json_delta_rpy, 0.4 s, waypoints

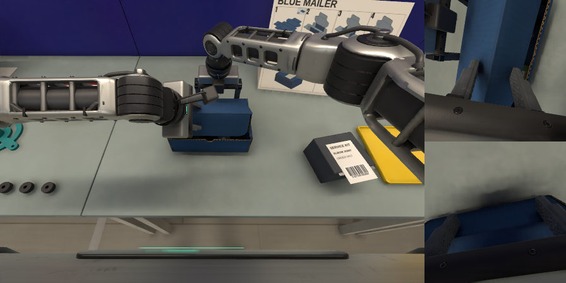R 557 -17 67, 11 -1 -99, -1 -100 0, 110. L 416 41 143, 52 -31 -80, -84 1 -55, 45. Base. Head 0 57. Camera 109 0 503, 54 0 -84, 0 -100 0

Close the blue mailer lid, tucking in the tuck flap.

{"right": {"position": {"x": -1.9, "y": 1.8, "z": -1.9}, "rotation": {"roll": 0.0, "pitch": -0.2, "yaw": 0.2}}, "left": {"position": {"x": -8.0, "y": 0.0, "z": -20.0}, "rotation": {"roll": -0.1, "pitch": -9.1, "yaw": 0.0}, "grip": 0.40}, "base": {"forward": -0.3, "left": 0.1, "turn_left": 0.0}}
